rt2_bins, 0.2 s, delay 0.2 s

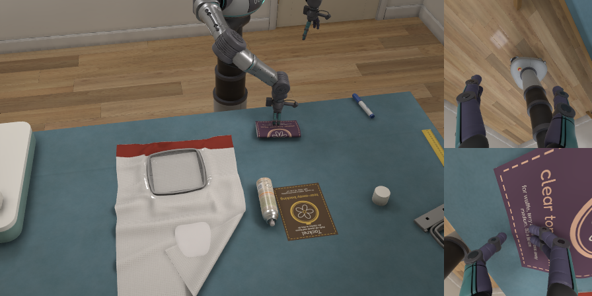R 351 -213 778, -4 7 -100, 50 -86 -8, 28, tips 0 -20 96, 8 19 97, -8 20 96. L 276 140 934, 0 0 -100, 0 -100 0, 83, tips 0 50 96, 8 -49 97, -8 -49 97. Camera 962 -1391 1939, -42 57 -71, 81 59 0

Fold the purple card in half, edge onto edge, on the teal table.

0 129 126 128 136 132 128 179 128 130 128 128 126 128 128 126 128 128 128 128 128 128 128 0 128 128 128 128 128 128 128 128 128
